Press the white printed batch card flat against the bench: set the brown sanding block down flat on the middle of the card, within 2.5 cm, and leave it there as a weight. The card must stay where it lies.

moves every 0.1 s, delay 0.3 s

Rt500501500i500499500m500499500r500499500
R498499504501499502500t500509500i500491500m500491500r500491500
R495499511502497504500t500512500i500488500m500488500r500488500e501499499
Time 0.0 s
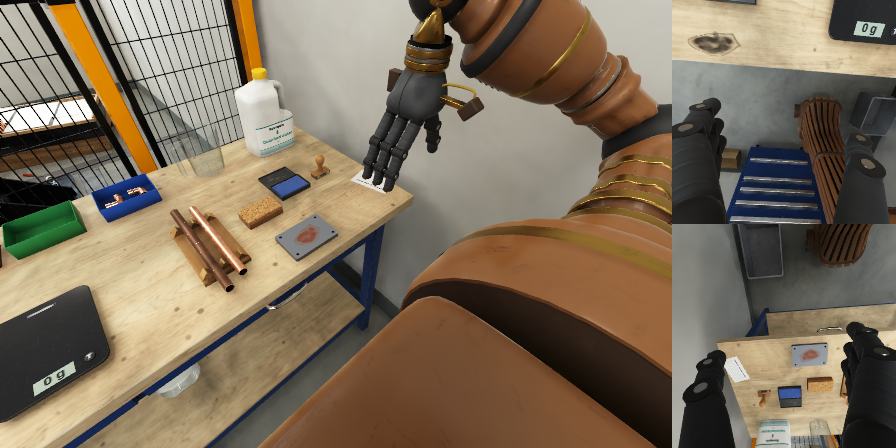C545 R531564357500600500426500433126t500425645i523574647m500574647r477574647e605544336 L369585237500600500574500567126t500576645i523426647m500426647r477426647e398483169

R493499516502495506500t500511499i500489499m500489499r500489499e502495498
R492499519502495507500t500504501i500501500m500501500r500501500
R491500521503495507500t500511502i500495501m500495501r500495501e498504502
R491500523504494507500t500500499i500498500m500498500r500498500
R491501525504494508500t500500498
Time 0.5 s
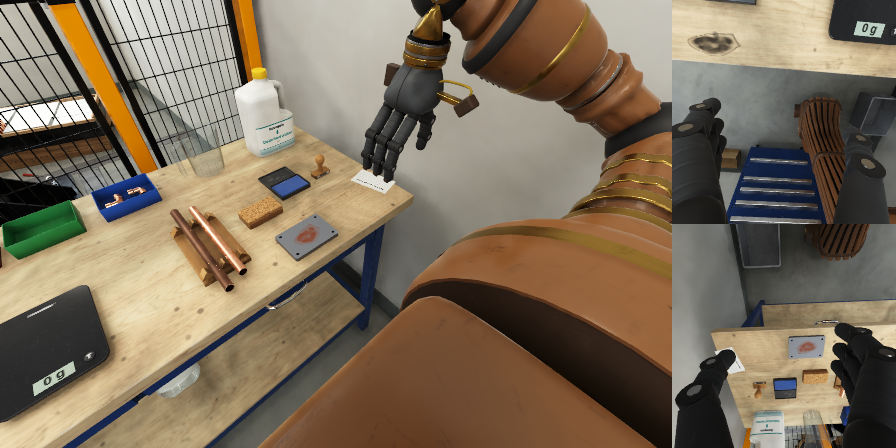C545 R528564365490600503431495427109t500436646i523563647m500563647r477563647e605544336 L369585237500600500574500567126t500576645i523426647m500426647r477426647e398483169

R490501526504493508500t500498499e489527511
R490501527505493507500t500513501i500493501m500493501r500493501e479541517
R488501528505493507500t500501500i500501500m500501500r500501500
R488502529505493507500t500508500i500496500m500496500r500496500
R488504529505493506500t500495499i500503499m500503499r500503499
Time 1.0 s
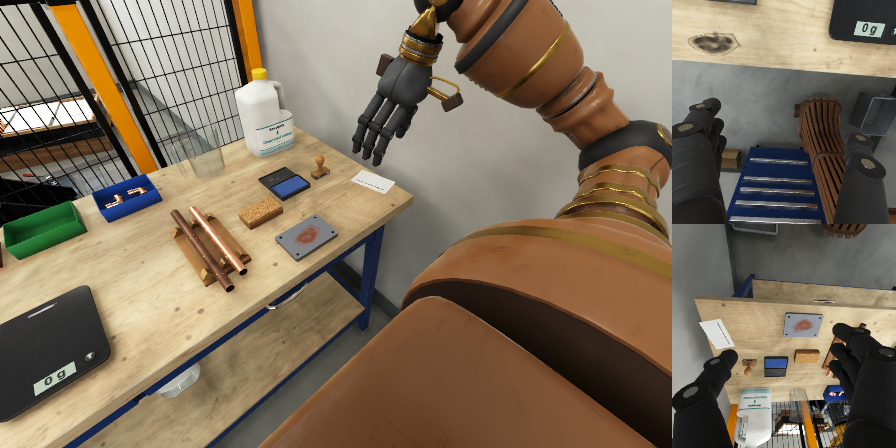C545 R522565380476597508442492419095t500443646i523557647m500557647r477557647e599556341 L369585237500600500574500567126t500576645i523426647m500426647r477426647e398483169

R488506528506493505500
R486508528506493505500
R486510528505493505500
R485512528505492504500
R484514527505492503500
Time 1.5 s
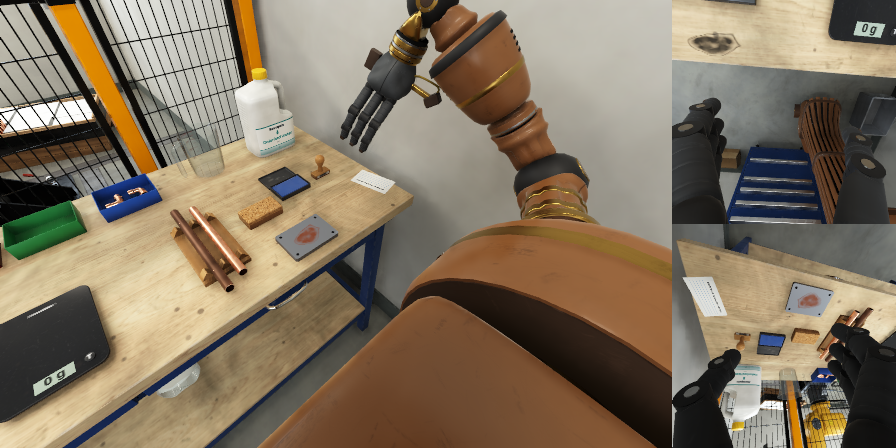C545 R514568396463592512455494411101t500440645i523559647m500559647r477559647e586570347 L369585237500600500574500567126t500576645i523426647m500426647r477426647e398483169

R483515525505492503500
R482517523505492502500
R482518521505491501500
R480519519504491500500
R479519516504490499500
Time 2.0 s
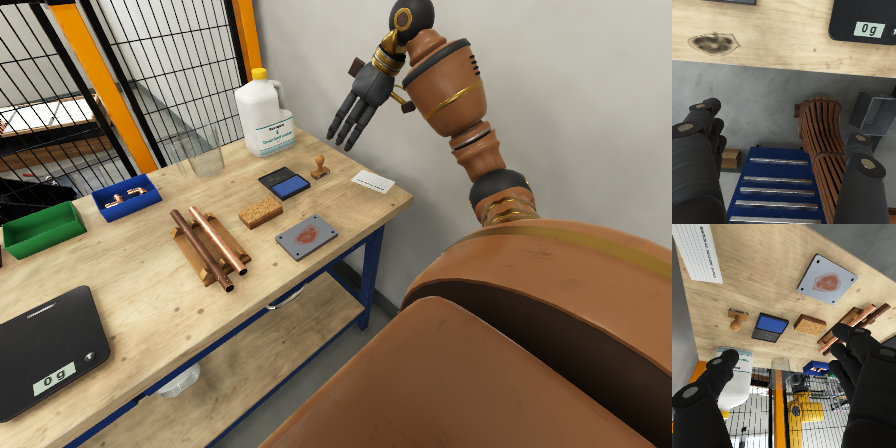C545 R506576409457589512469498405102t500440645i523559647m500559647r477559647e571580351 L369585237500600500574500567126t500576645i523426647m500426647r477426647e398483169

R477520512503490499500
R476521509503490499500
R475522507503489498500
R475522506502488497500
R473522503502487497500
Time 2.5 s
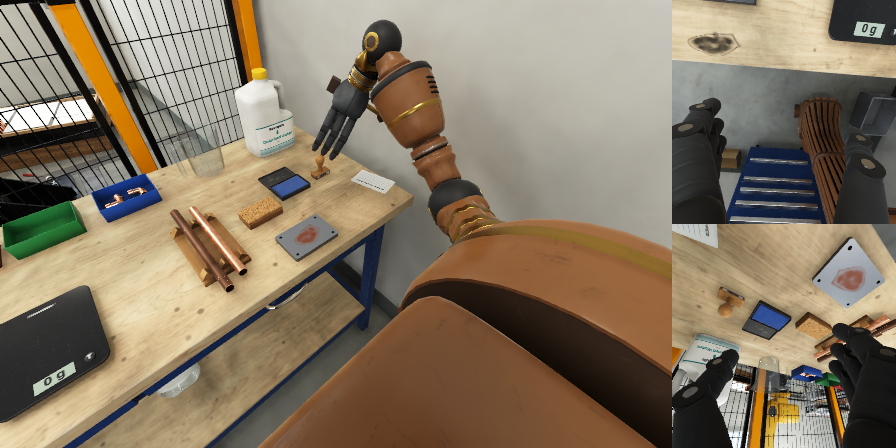C545 R492589417456589508491505401102t500440645i523559647m500559647r477559647e554587352 L369585237500600500574500567126t500576645i523426647m500426647r477426647e398483169

R472522499501487497500
R472521497501487496500
R472521495501487496500
R472519493501487496500
R473518491501486496500
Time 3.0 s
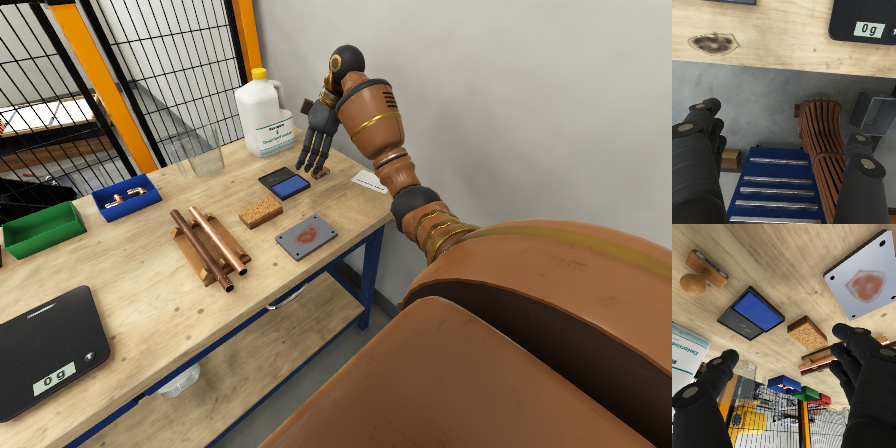C545 R479600418460592500514506401102t500440645i523559647m500559647r477559647e536589351 L369585237500600500574500567126t500576645i523426647m500426647r477426647e398483169

R474515490500486496500
R475513489500487496500
R476511488500487497500
R478511486500487497500
R479509486500488497500
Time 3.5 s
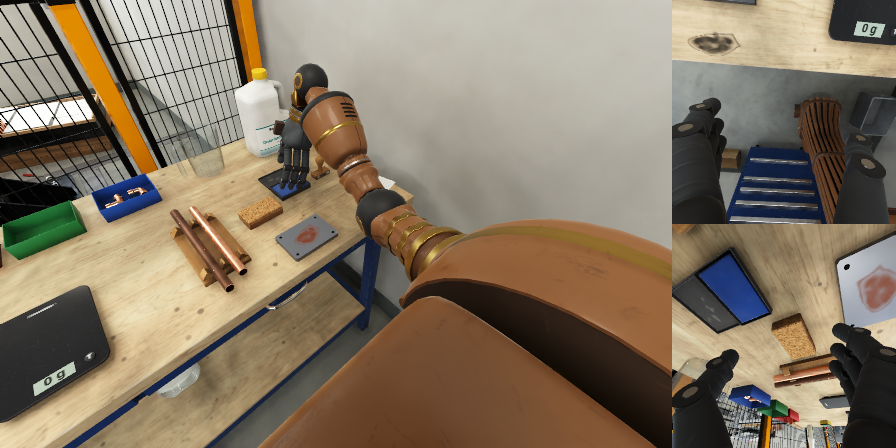C545 R463610412469594490543505410102t500440645i523559647m500559647r477559647e520589349 L369585237500600500574500567126t500576645i523426647m500426647r477426647e398483169

R480508486500488497500
R482507487500489497500
R484506488500490497500
R489503492500493498500
hold
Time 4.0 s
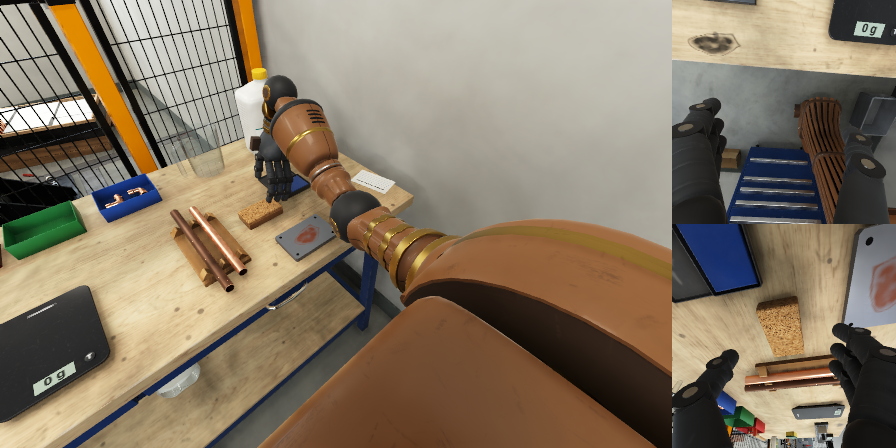C545 R453615405477596484561501421102t500440645i523559647m500559647r477559647e509587345 L369585237500600500574500567126t500576645i523426647m500426647r477426647e398483169

R500500499
hold
hold
R500501500
R499503500
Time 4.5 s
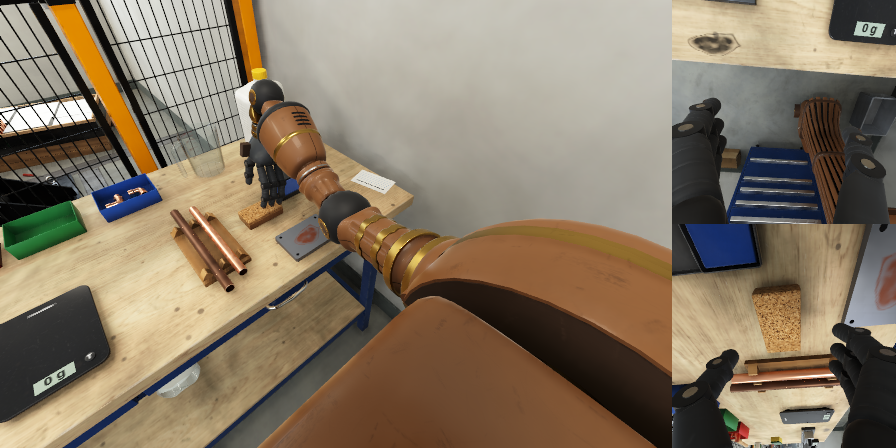C545 R450616403479596482566500425102t500440645i523559647m500559647r477559647e505586344 L369585237500600500574500567126t500576645i523426647m500426647r477426647e398483169

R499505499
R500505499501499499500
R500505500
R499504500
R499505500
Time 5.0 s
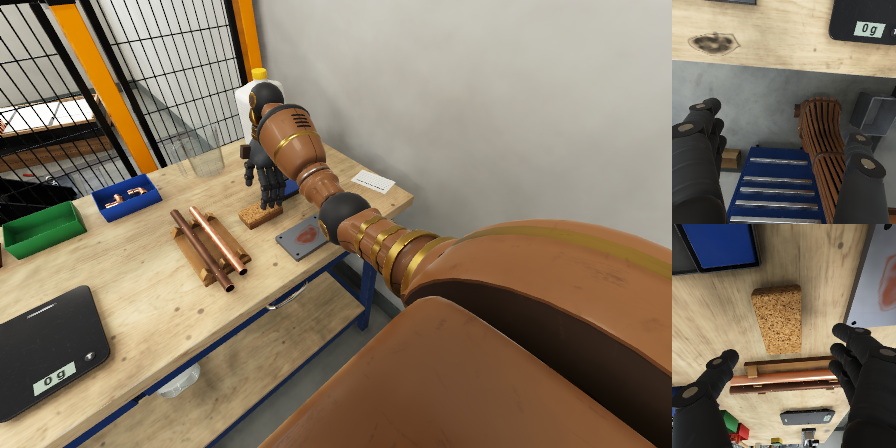C545 R450618402480596483566500425102t500440645i523559647m500559647r477559647e505587344 L369585237500600500574500567126t500576645i523426647m500426647r477426647e398483169

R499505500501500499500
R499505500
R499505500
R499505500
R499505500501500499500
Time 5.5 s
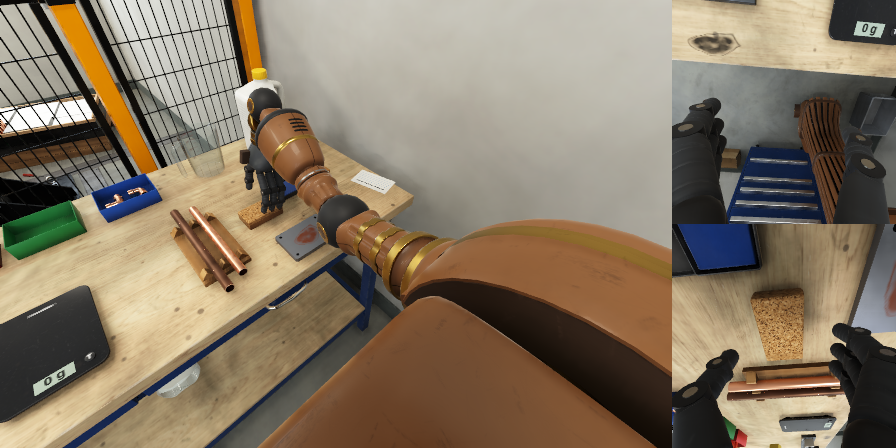C545 R449621403481597484566500425102t500440645i523559647m500559647r477559647e505588343 L369585237500600500574500567126t500576645i523426647m500426647r477426647e398483169

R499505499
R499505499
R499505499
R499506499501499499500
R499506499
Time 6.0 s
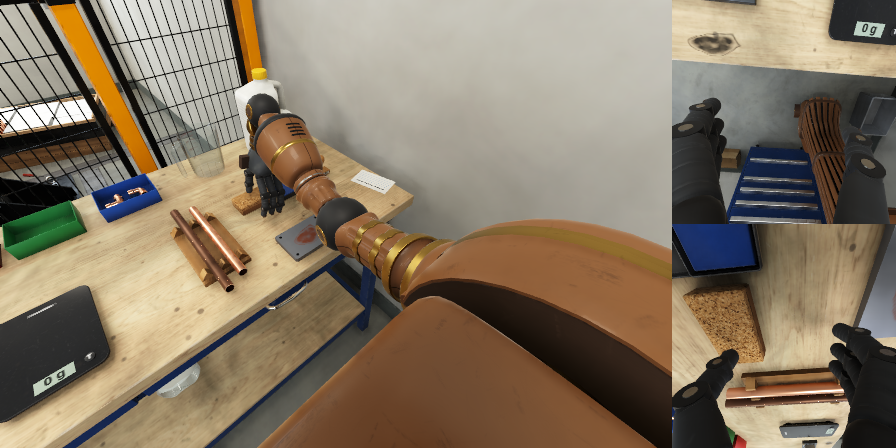C545 R448625403482597484566500425102t500440645i523559647m500559647r477559647e504589342 L369585237500600500574500567126t500576645i523426647m500426647r477426647e398483169

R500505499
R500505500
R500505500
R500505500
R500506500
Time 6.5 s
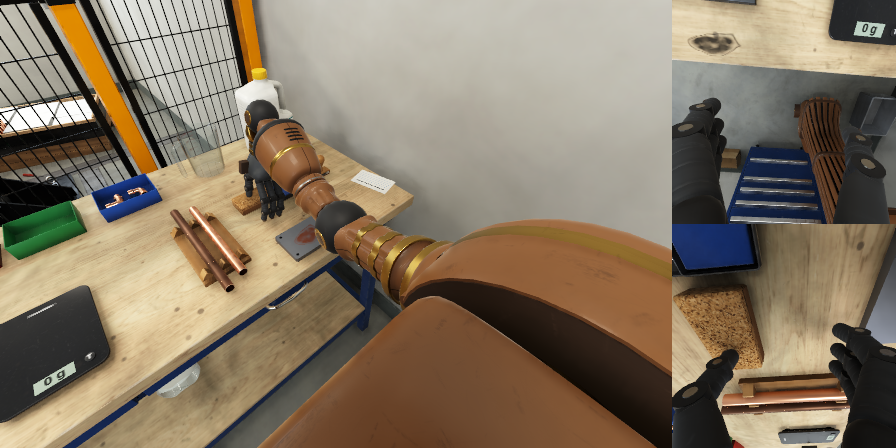C545 R448628402483597485567500426102t500440645i523559647m500559647r477559647e504590341 L369585237500600500574500567126t500576645i523426647m500426647r477426647e398483169

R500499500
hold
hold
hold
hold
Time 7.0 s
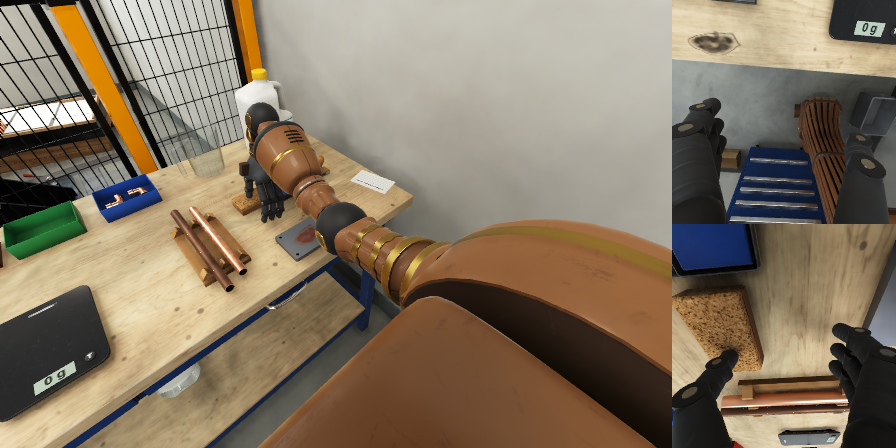C545 R448628402483597486567501426102t500439645i523559647m500559647r477559647e504590341 L369586237500600500574500567126t500576645i523426647m500426647r477426647e398483169

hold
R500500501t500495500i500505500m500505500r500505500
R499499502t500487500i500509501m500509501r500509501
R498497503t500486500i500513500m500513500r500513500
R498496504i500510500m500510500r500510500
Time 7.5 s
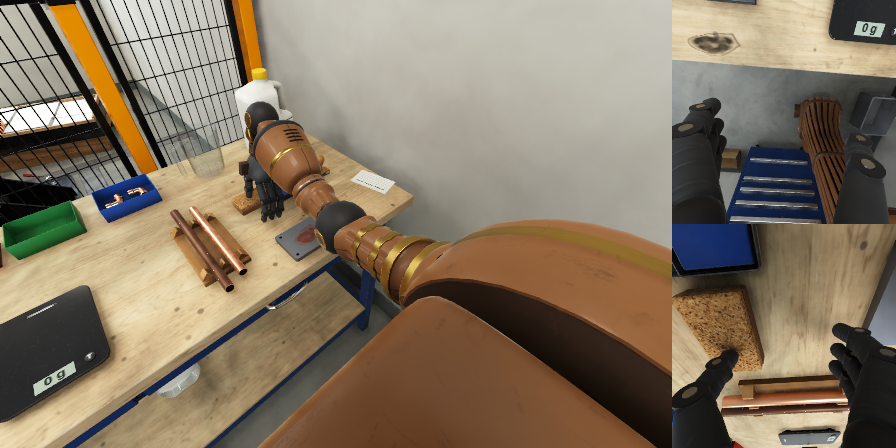C545 R448628403483597485567500426104t500438645i523560647m500560647r477560647e504590342 L369585237500600500574500567126t500576645i523426647m500426647r477426647e398483169

R498496504
R499497503501501501500
R498498504
R498499505
R498499505
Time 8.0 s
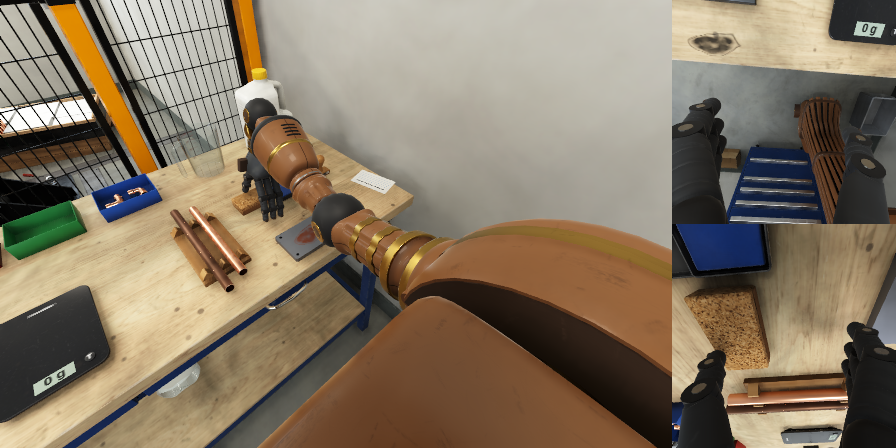C545 R447627404483597486567501426126t500424645i523574647m500574647r477574647e503587343 L369585237500600500574500567126t500576645i523426647m500426647r477426647e398483169

R498500505
R498500505
R498499505501500501500
R498499505
R498500505
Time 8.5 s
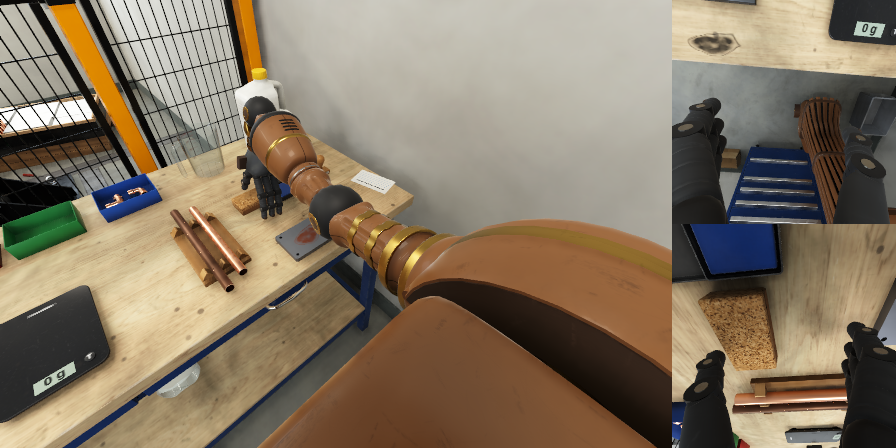C545 R445626408482597486567502425126t500424645i523574647m500574647r477574647e501582344 L369585237500600500574500567126t500576645i523426647m500426647r477426647e398483169

R498500504
R499502503
R499502503
R499503503
R499504502
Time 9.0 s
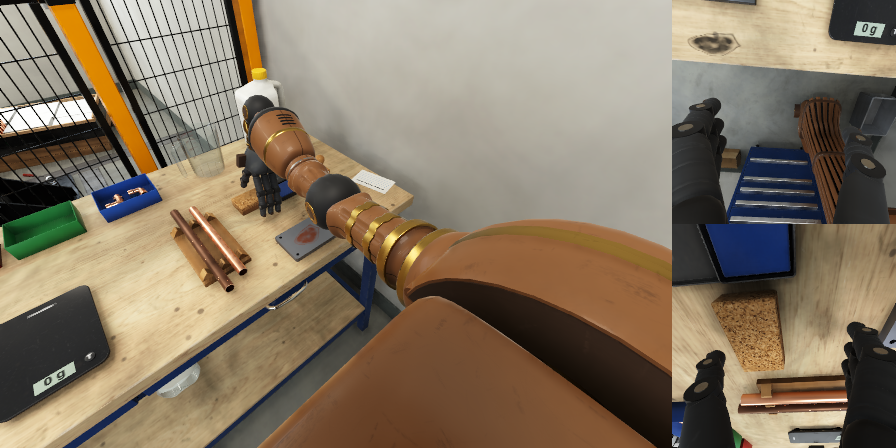C545 R444627410481597486567502425126t500424645i523574647m500574647r477574647e500577345 L369585237500600500574500567126t500576645i523426647m500426647r477426647e398483169

R499505501
R500505500
R501505499
R501506499
R500506500
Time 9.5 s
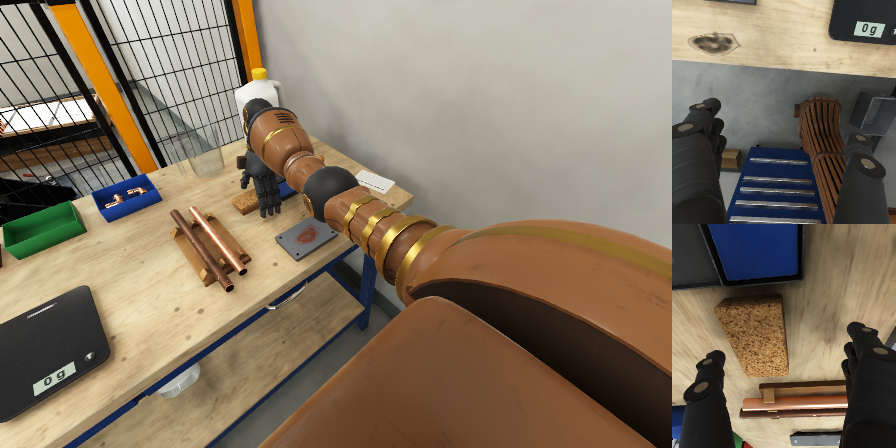C545 R444630411481597487567502425126t500424645i523574647m500574647r477574647e499575346 L369585237500600500574500567126t500576645i523426647m500426647r477426647e398483169

R500505500
R500503500
R500502500
hold
R500500500
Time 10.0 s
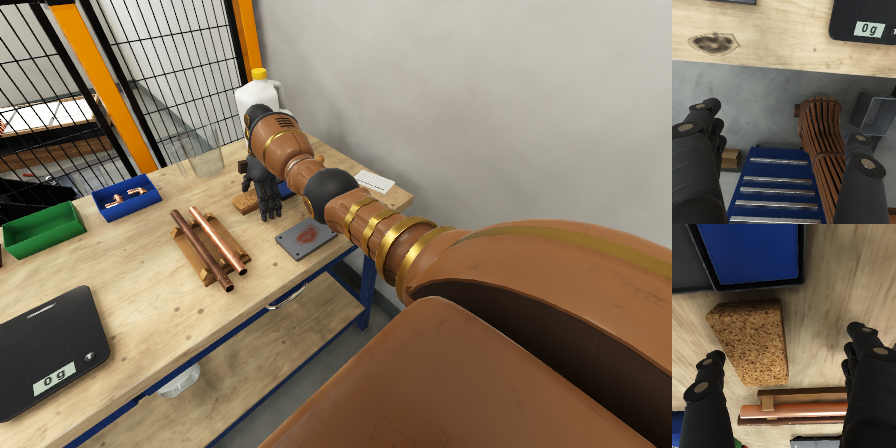C545 R444633411481597487566502425126t500424645i523574647m500574647r477574647e499575346 L369585237500600500574500567126t500576645i523426647m500426647r477426647e398483169

hold
Rt500501500i500499500m500499500r500499500
Rt500505500i500495500m500495500r500495500
Rt500505500
Rt500504500i500496500m500496500r500496500
Rt500503500i500496500m500496500r500496500
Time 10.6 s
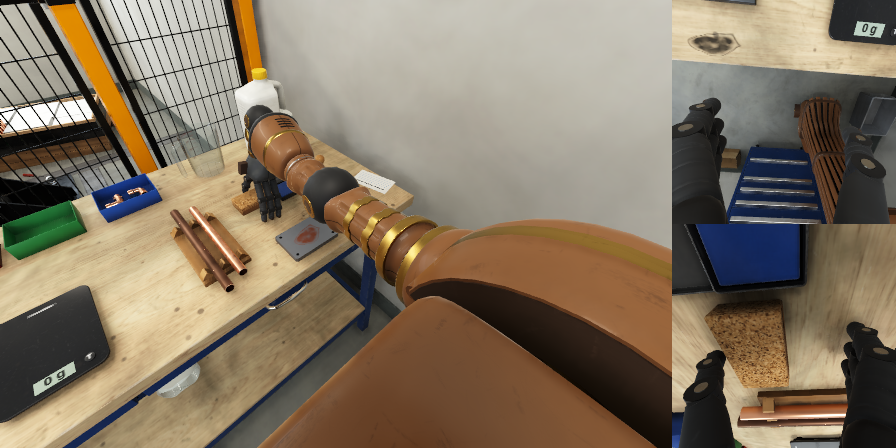C545 R444633411481597487567502425125t500427645i523571647m500571647r477571647e499575346 L369585237500600500574500567126t500576645i523426647m500426647r477426647e398483169

Rt500503500i500496500m500496500r500496500
Rt500503499i500496499m500496499r500496499
Rt500503499i500497499m500497499r500497499
Rt500503500i500496500m500496500r500496500
Rt500504500i500495500m500495500r500495500
Rt500504500i500495500m500495500r500495500
Rt500504500i500495500m500495500r500495500
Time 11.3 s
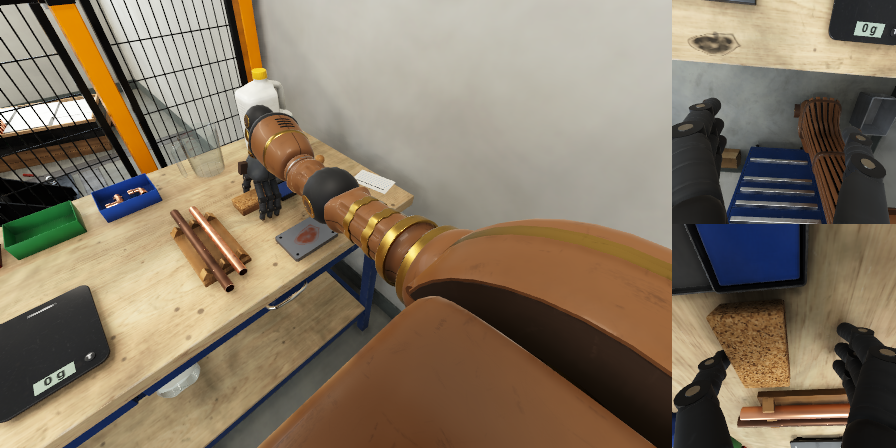C545 R444633411481597487567502425112t500433645i523563646m500563646r477563646e499575346 L369585237500600500574500567126t500576645i523426647m500426647r477426647e398483169

Rt500504500i500495500m500495500r500495500
Rt500504500i500495500m500495500r500495500
Rt500504500i500495500m500495500r500495500
Rt500504500i500495500m500495500r500495500
Rt500504500i500495500m500495500r500495500
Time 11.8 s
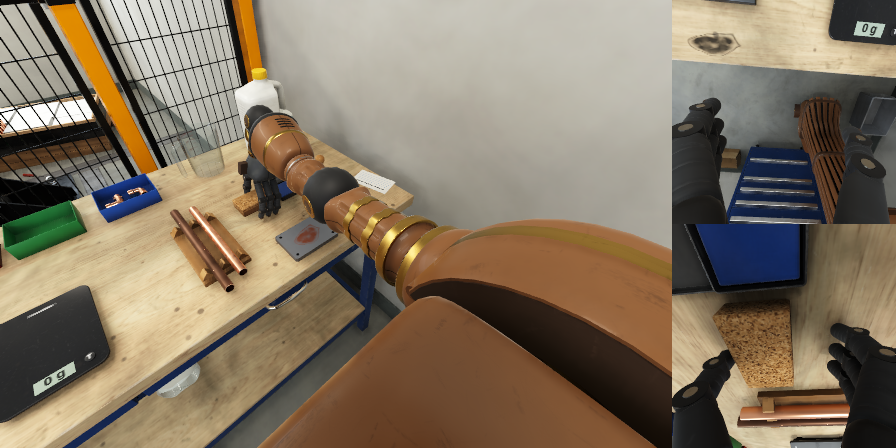C545 R444633411481597487567502425099t500439645i523556647m500556647r477556647e499575346 L369585237500600500574500567126t500576645i523426647m500426647r477426647e398483169

Rt500504500i500495500m500495500r500495500
Rt500505500i500495500m500495500r500495500
Rt500505500i500495500m500495500r500495500
Rt500505500i500495500m500495500r500495500
Rt500505500i500495500m500495500r500495500
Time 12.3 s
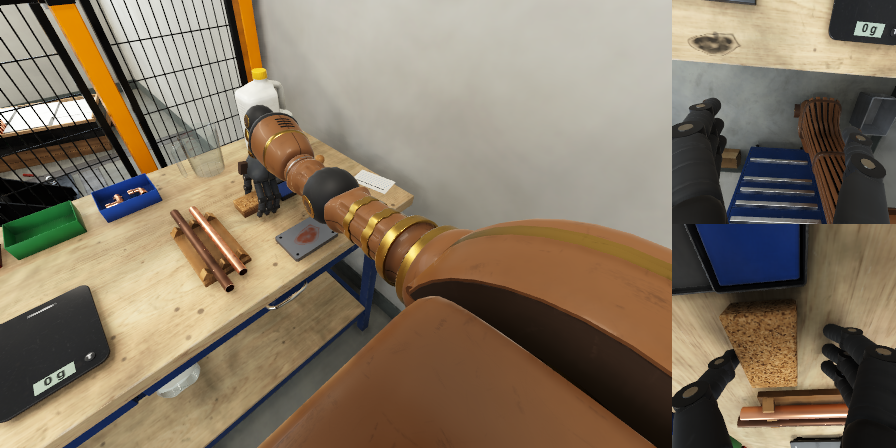C545 R444633411481597487567502425085t500444645i523548646m500548646r477548646e499575346 L369585237500600500574500567126t500576645i523426647m500426647r477426647e398483169

Rt500505500i500495500m500495500r500495500
Rt500506500i500495500m500495500r500495500
Rt500505500i500495500m500495500r500495500
Rt500505500i500495500m500495500r500495500
Rt500505500i500495500m500495500r500495500
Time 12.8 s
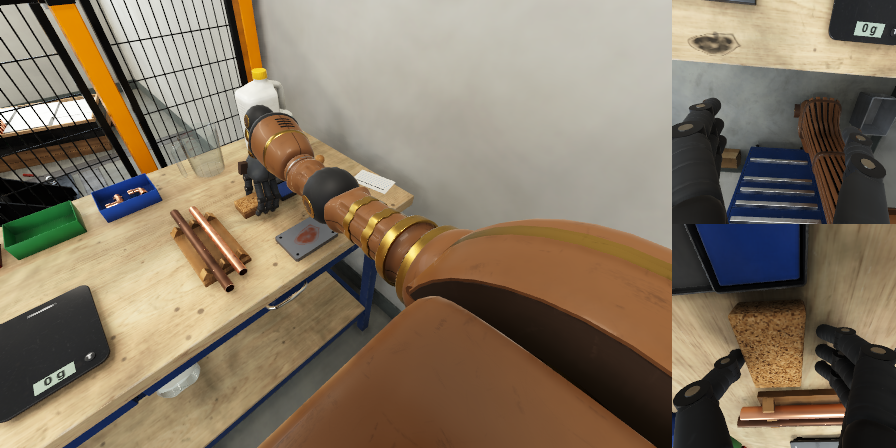C545 R444633411481597487567502425072t500451645i523540646m500540646r477540646e499575346 L369585237500600500574500567126t500576645i523426647m500426647r477426647e398483169

Rt500505500i500495500m500495500r500495500
Rt500505500i500495500m500495500r500495500
Rt500501500i500495500m500495500r500495500
Ri500501500m500501500r500499500
Rt500507500i500498500m500498500r500498500
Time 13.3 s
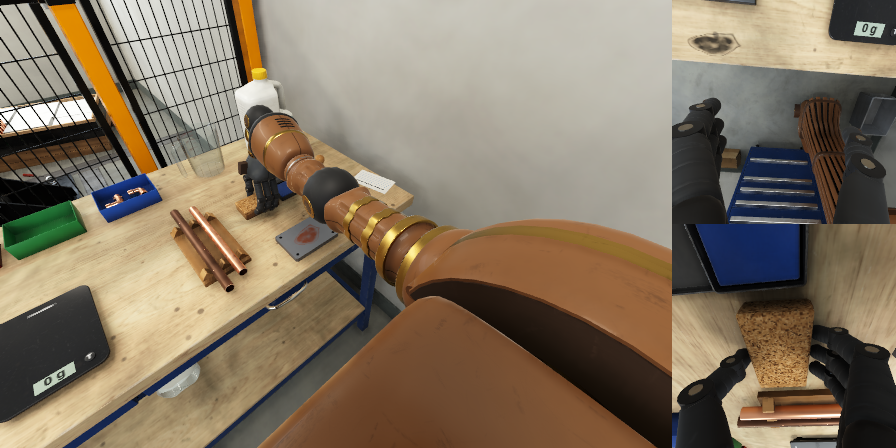C545 R444633411481597487567502425059t500456645i523534647m500533647r477533647e499575346 L369585237500600500574500567126t500576645i523426647m500426647r477426647e398483169

Rt500514498i500495499m500495499r500496499
Rt500518498i500492499m500492499r500493499
Rt500516498
Rt500516497i500490498m500490498r500491498
R501497500
R501493499
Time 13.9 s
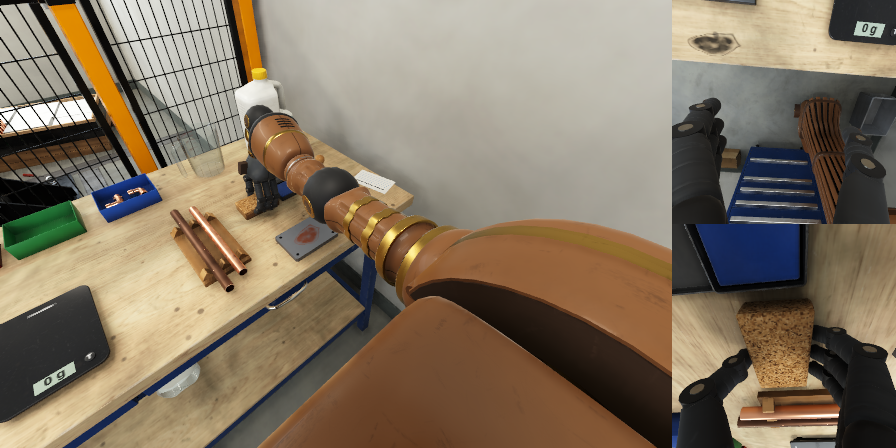C545 R444633411481597487567502425057t500458645i523534647m500533647r477533647e499575346 L369585237500600500574500567126t500576645i523426647m500426647r477426647e398483169

R501490499
R501490499
R502489498
R503489497
R505489497500501501500
R509489498500502501500
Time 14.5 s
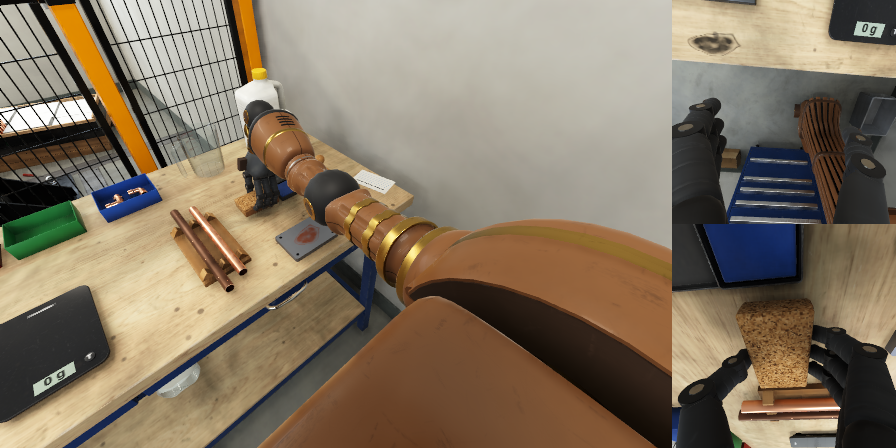C545 R444629410481597487567503425057t500458645i523533646m500533646r477532646e500577345 L369585237500600500574500567126t500576645i523426647m500426647r477426647e398483169

R513489498500504500500
R515489499500505500500
R518491500499506500500
R520493500499507500500
R521495501500508500500
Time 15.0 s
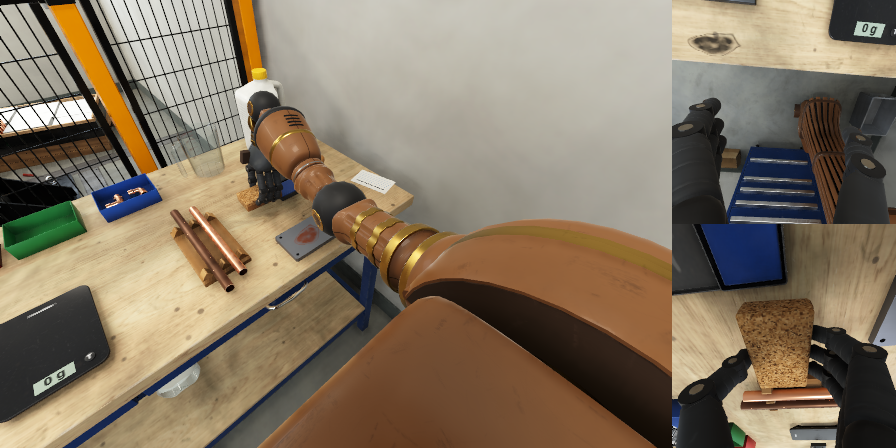C545 R450622409480597488562503422057t500458644i523533646m500533646r477532646e505584345 L369585237500600500574500567126t500576645i523426647m500426647r477426647e398483169

R523497502500509500500
R525497504499511500500
R528497506499512500500
R529498507500513500500
R529500507500514500500
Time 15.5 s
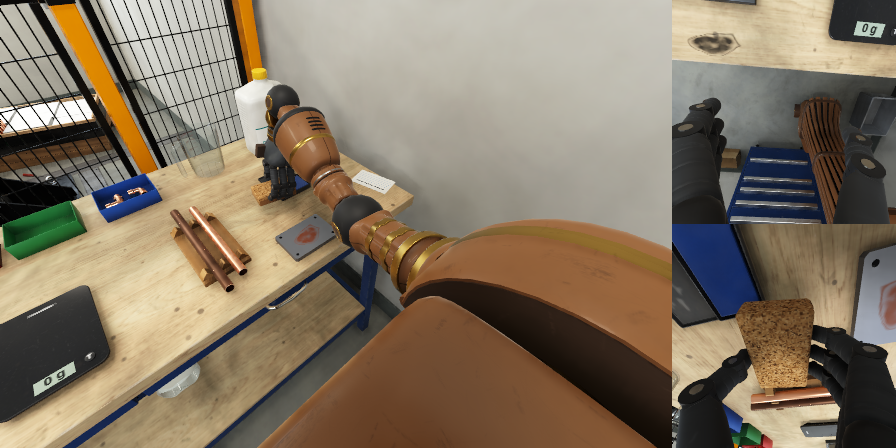C545 R460620410478597491550503413057t500458644i523533646m500533646r477532646e515591346 L369585237500600500574500567126t500576645i523426647m500426647r477426647e398483169

R529499508500515500500
R531499510500515500500
R531499511499514500500
R530499511499514500500
R529500511500514500500
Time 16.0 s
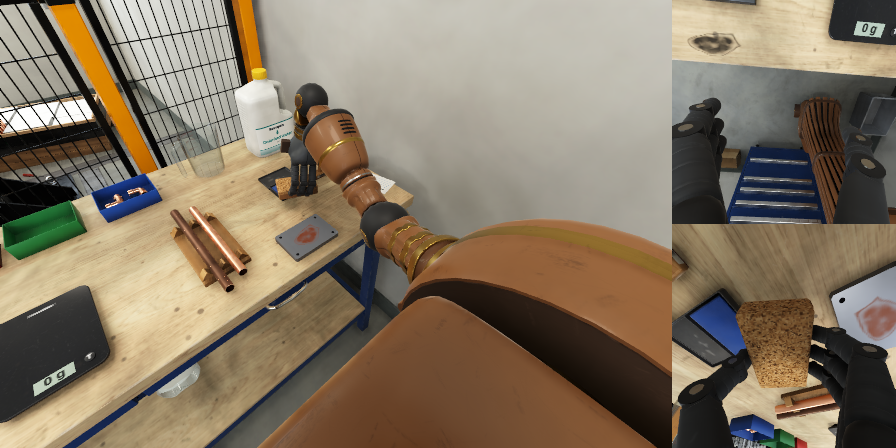C545 R476619415477597497525503403057t500458644i523533646m500533646r477532646e529596347 L369585237500600500574500567126t500576645i523426647m500426647r477426647e398483169

R528501512500514500500
R529500512500514500500
R531500513500514499500
R531500513500515499500
R530501514500515500500
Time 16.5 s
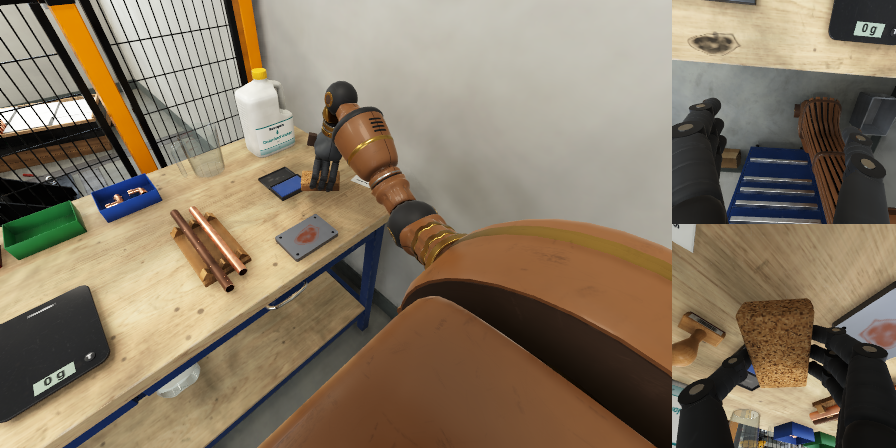C545 R494620422477597504495502400057t500458644i523533646m500533646r477532646e542595349 L369585237500600500574500567126t500576645i523426647m500426647r477426647e398483169

R528500514501513500500
R527500513501512500500
R525501511500511500500
R522501510500510500500
R520501510500508500500
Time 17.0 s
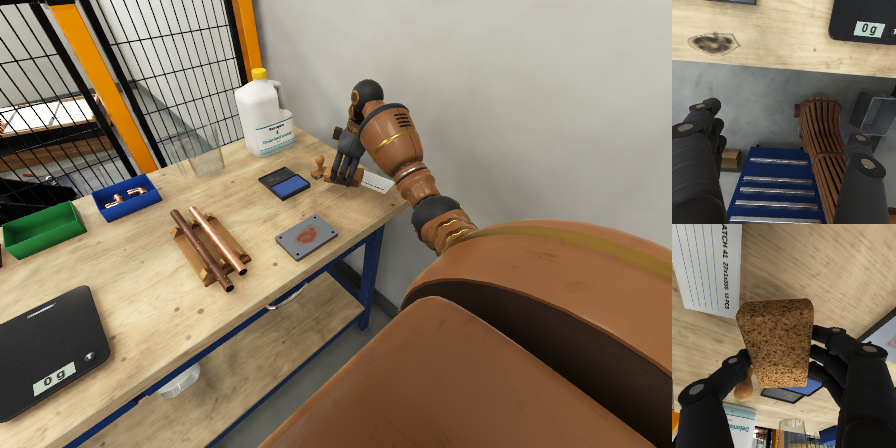C545 R510620431479597510469503405057t500458644i523533646m500533646r477532646e552592350 L369585237500600500574500567126t500576645i523426647m500426647r477426647e398483169

R519501509500507500500
R518501509501506500500
R516503509500505500500
R515503509500505500500
R514504509500505500500
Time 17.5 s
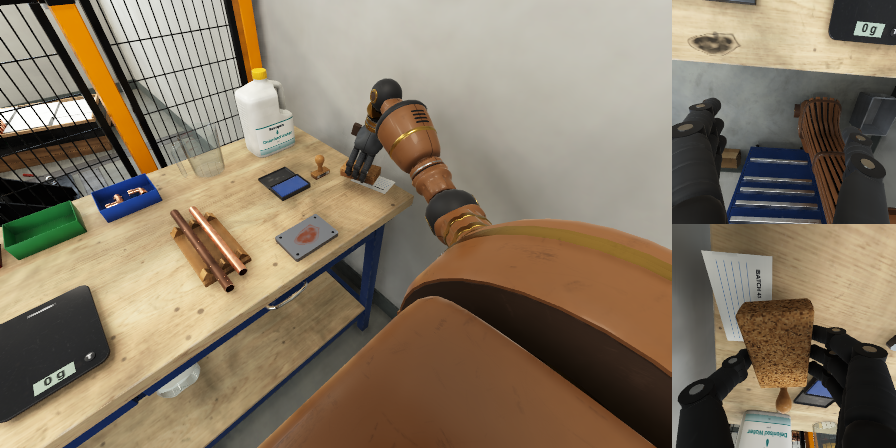C545 R521621436480597513455503411057t500458644i523533646m500533646r477532646e558589350 L369585237500600500574500567126t500576645i523426647m500426647r477426647e398483169

R512505508500504500500
R510506507501503500500
R509506505501503499500
R508506505500502499500
R505504504
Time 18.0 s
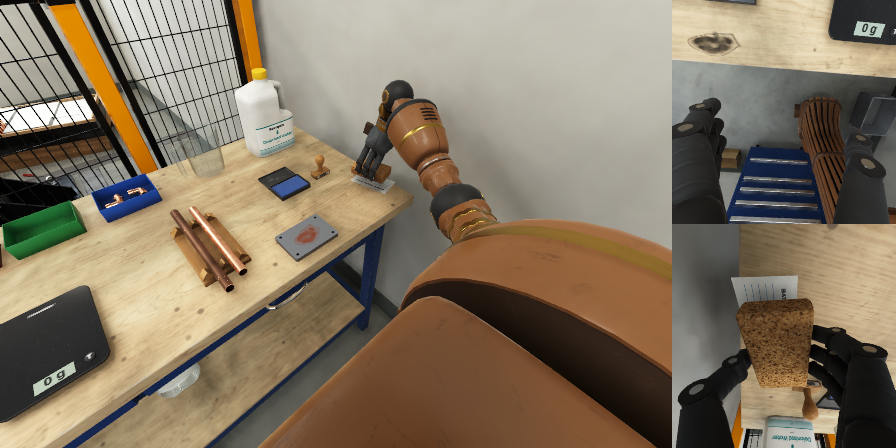C545 R528624441481597514448502415057t500458644i523533646m500533646r477532646e558587351 L369585237500600500574500567126t500576645i523426647m500426647r477426647e398483169

R502502501
hold
hold
R500499500
hold
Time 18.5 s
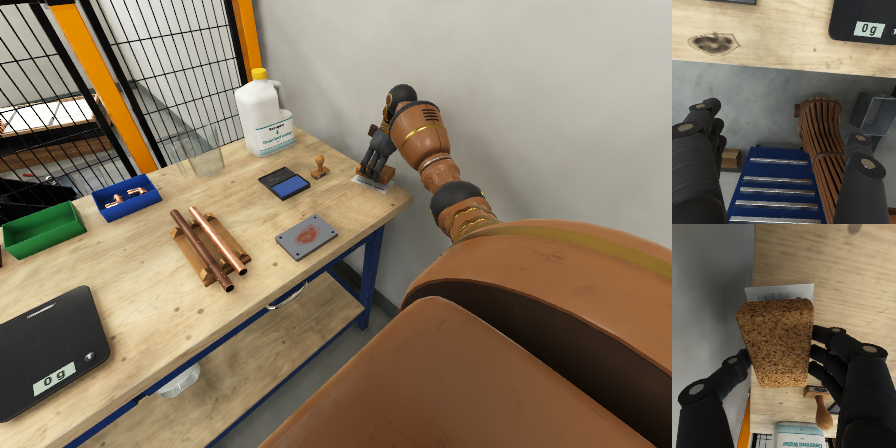C545 R531626443482597515446503416057t500458644i523533646m500533646r477532646e558586352 L369585237500600500574500567126t500576645i523426647m500426647r477426647e398483169

hold
R499502500
R499504500
R499505500
R498505500
R498505500
R499504499
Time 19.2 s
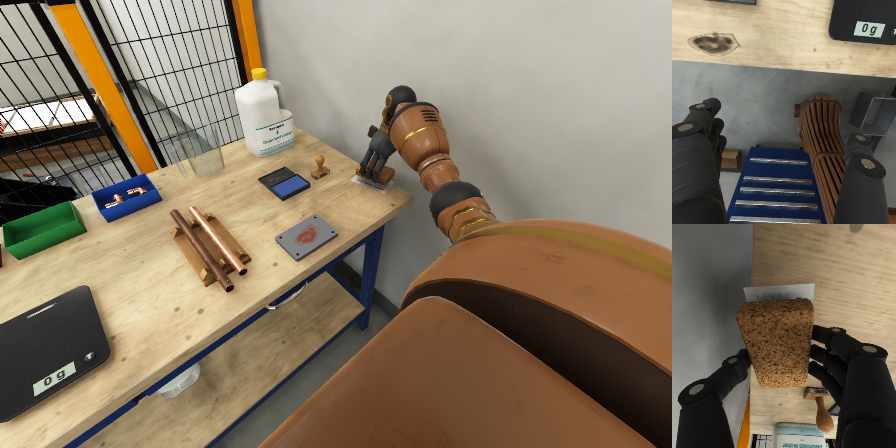C545 R531628443482597515446503416057t500458644i523533646m500533646r477532646e557587352 L369585237500600500574500567126t500576645i523426647m500426647r477426647e398483169

R499504499
R499504500
R500504500
R500502501
R500502500
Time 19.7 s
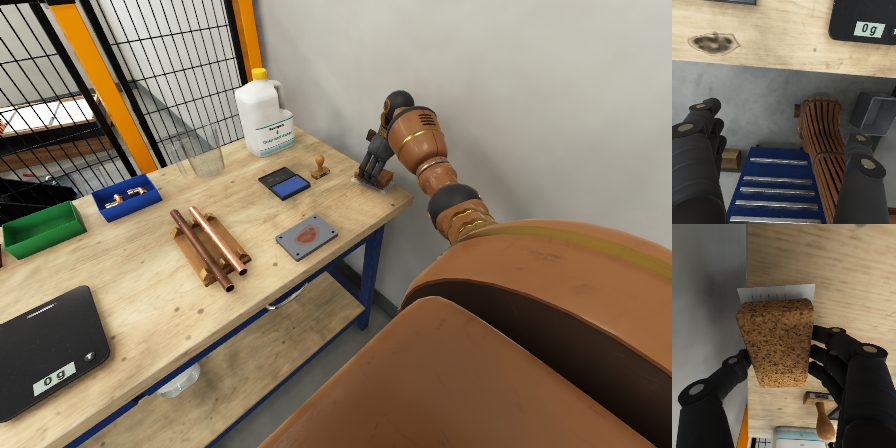C545 R530631443482597515446503416057t500458644i523533646m500533646r477532646e557588351 L369585237500600500574500567126t500576645i523426647m500426647r477426647e398483169

R500502500
R500502500
R500502500
R500502500
R500503500
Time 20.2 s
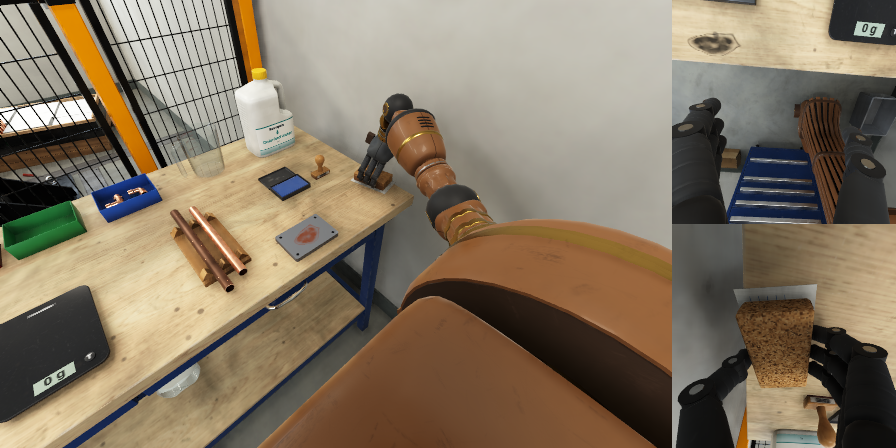C545 R530632443482597515446503416057t500458644i523533646m500533646r477532646e556588351 L369585237500600500574500567126t500576645i523426647m500426647r477426647e398483169

R500499500
hold
hold
hold
hold
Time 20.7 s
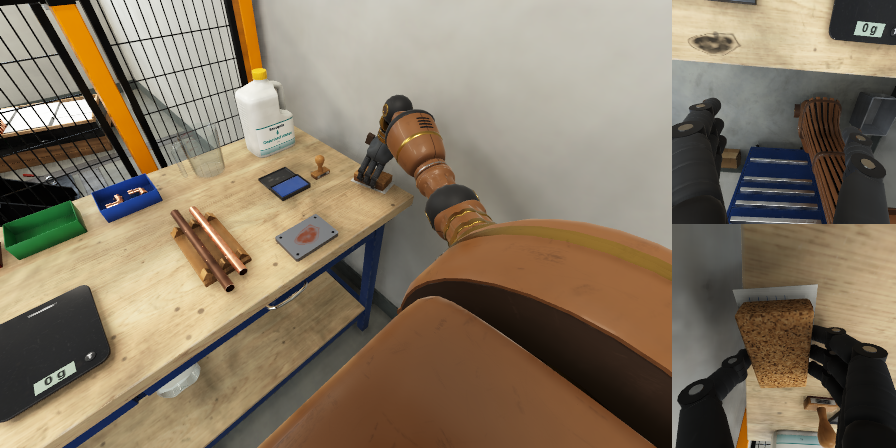C545 R529632443482597515446503416057t500458644i523533646m500532646r477532646e556588352 L369586237500600500574500567126t500576645i523426647m500426647r477426647e398483169

hold
R500501499
hold
R501502499
R500503499
hold
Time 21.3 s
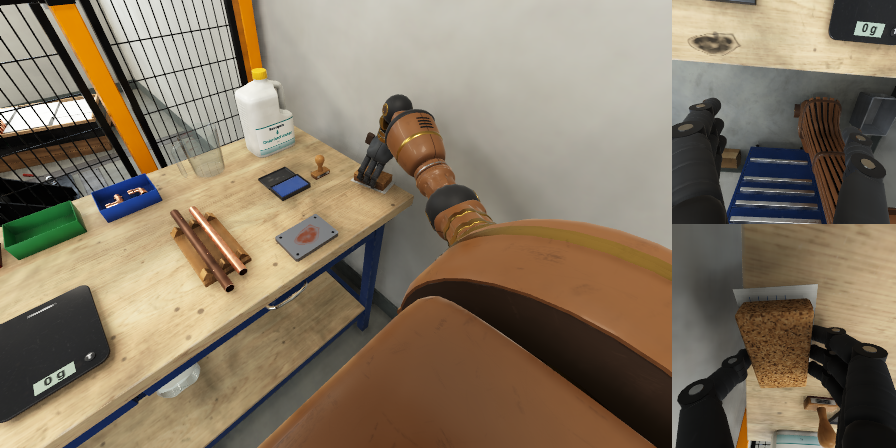C545 R529633443482597515446503416057t500458644i523533646m500532646r477532646e556588351 L369585237500600500574500567126t500576645i523426647m500426647r477426647e398483169

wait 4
R501501499t500509500i500496500m500496500r500496500
R501500499t500501500i500499500m500499500r500499500
Rt500498500i500501500m500501500r500501500
Rt500497500i500503500m500503500r500503500
Rt500497500i500504500m500504500r500504500
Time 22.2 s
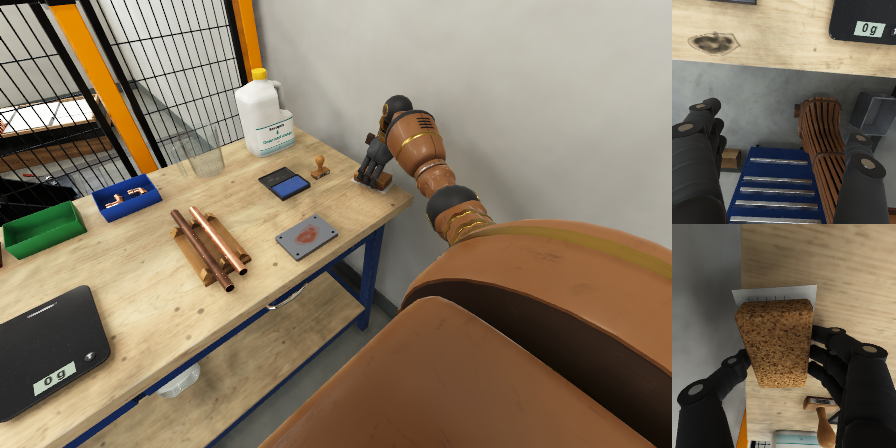C545 R530633443482597515446503416058t500457645i523533646m500532646r477532646e557588351 L369586237500600500574500567126t500576645i523426647m500426647r477426647e398483169

R500498500t500493500i500511500m500512500r500512500
R500493500t500486500i500519500m500519500r500519500
R500488500t500478500i500524500m500525500r500525500
R500484500t500477500i500524500m500524500r500525500
R500481499t500485501i500517501m500517501r500518501
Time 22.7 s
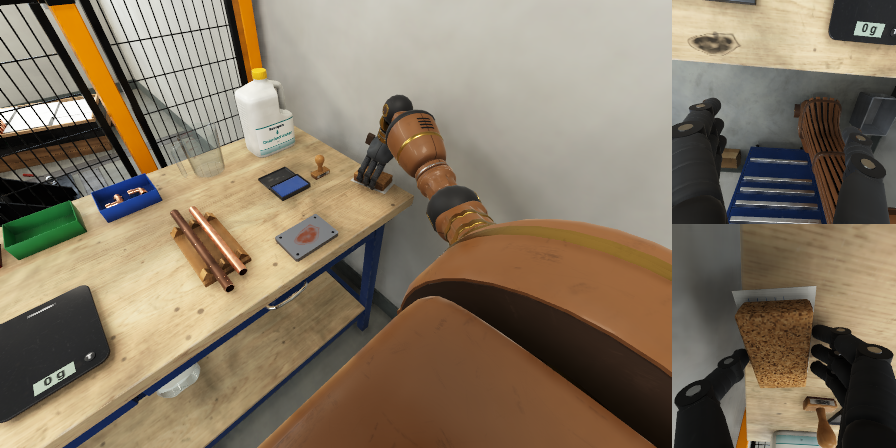C545 R530631443482597515446503416084t500446645i523548647m500548647r477548647e557588351 L369585237500600500574500567126t500576645i523426647m500426647r477426647e398483169

R500476500
R499472500t500495500i500507500m500507500r500507500
R499470498i500505499r500504499
R500470496t500497499i500503499m500503499
R501472495
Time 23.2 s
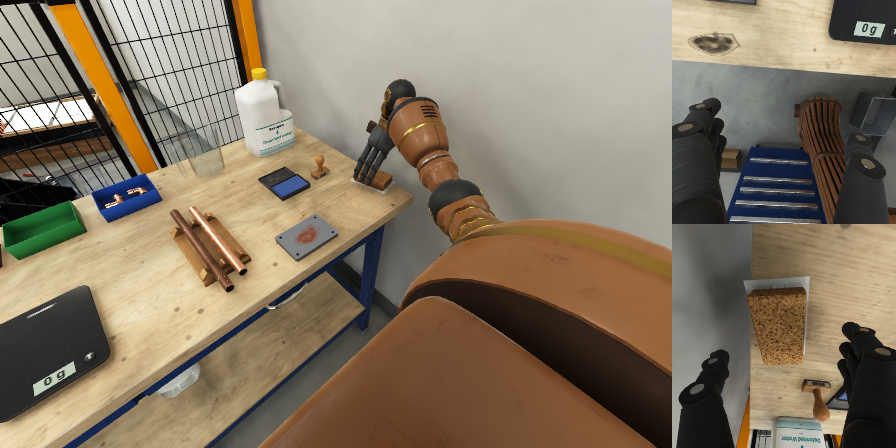C545 R529620443482597515446503416126t500427646i523571647m500571647r477571647e557584353 L369585237500600500574500567126t500576645i523426647m500426647r477426647e398483169

R501473493
R501473491
R502474489
R501478489
R501483491
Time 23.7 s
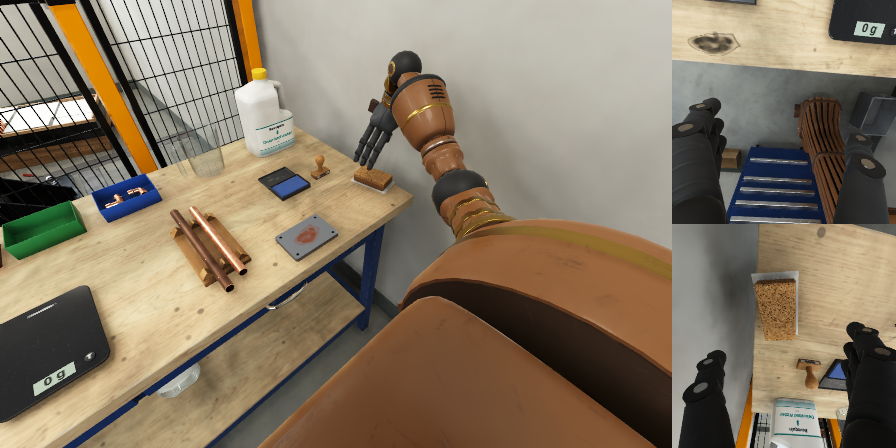C545 R530604439482597515446503416126t500425645i523574647m500574647r477574646e559581354 L369585237500600500574500567126t500576645i523426647m500426647r477426647e398483169

R501489492
R501494494
hold
R500499499
hold
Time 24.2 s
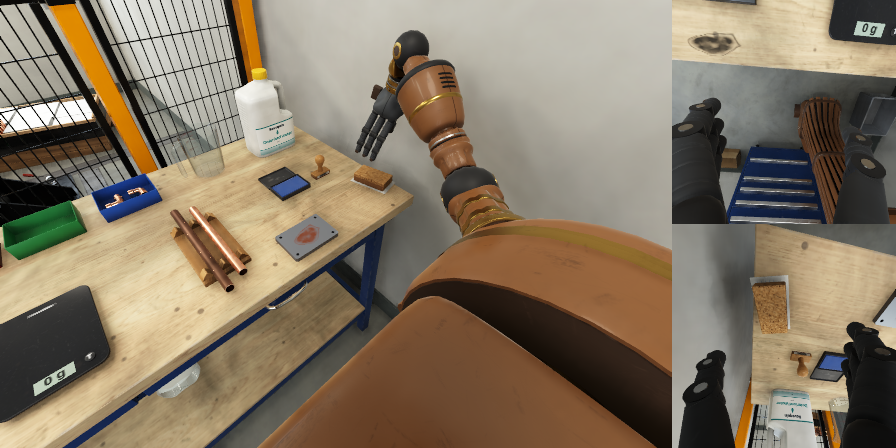C545 R530596435482597515446503416126t500424645i523574647m500574647r477574646e562580354 L369585237500600500574500567126t500576645i523426647m500426647r477426647e398483169

hold
hold
hold
hold
hold
